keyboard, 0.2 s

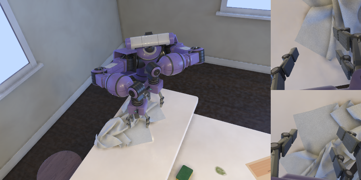R -78 998 833, -4 100 -5, -96 -2 28, 85. L 18 1002 999, -3 100 -5, -87 0 49, 85. Camera 1111, -7 66 75, 100 10 0

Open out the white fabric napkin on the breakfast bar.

R> d6 f19 i2 e11 l1 L> d2 f18 s5 i2 q1 l1
